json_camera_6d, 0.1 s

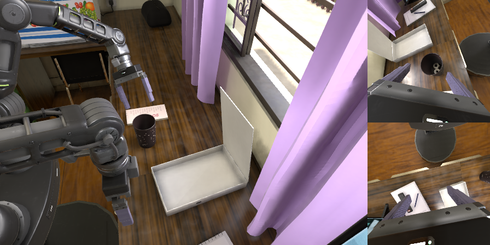R -143 182 594, -1 69 72, -23 -70 67, 110. L -185 -83 1000, 33 92 23, -89 22 39, 110. Camera 1623, 1 -69 -72
{"right": {"position": [-0.143, 0.182, 0.594], "rotation": [-0.973, 0.162, -0.165, -0.231, -0.705, 0.671], "gripper": 0.110}, "left": {"position": [-0.185, -0.083, 1.000], "rotation": [-0.305, 0.331, -0.893, -0.894, 0.224, 0.388], "gripper": 0.110}}

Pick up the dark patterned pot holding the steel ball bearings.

{"right": {"position": [-0.143, 0.182, 0.594], "rotation": [-0.973, 0.163, -0.164, -0.231, -0.704, 0.671], "gripper": 0.110}, "left": {"position": [-0.193, -0.079, 1.015], "rotation": [-0.206, 0.236, -0.950, -0.907, 0.319, 0.276], "gripper": 0.110}}
